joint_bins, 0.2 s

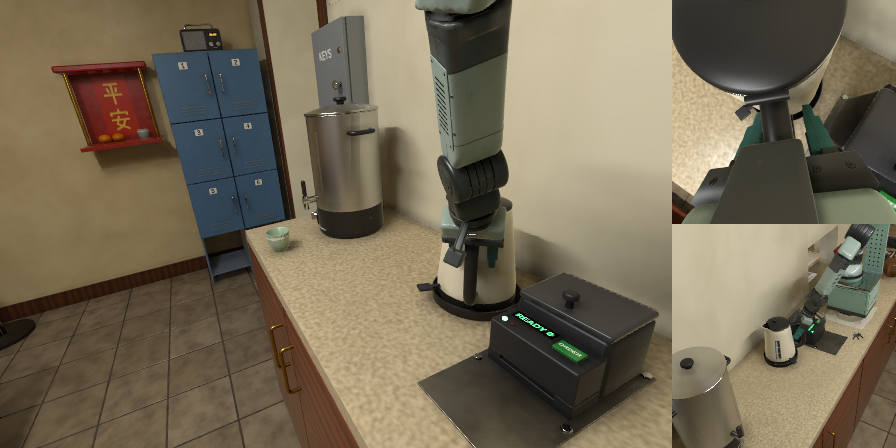R joints -31 49 -36 119 28 0 31, 485 -111 139, 33 -40 -85, -77 -64 1, 50. Camera 59 328 450, 87 -35 -36, -41 -91 -10

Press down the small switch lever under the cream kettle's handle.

128 128 128 128 128 128 128 136
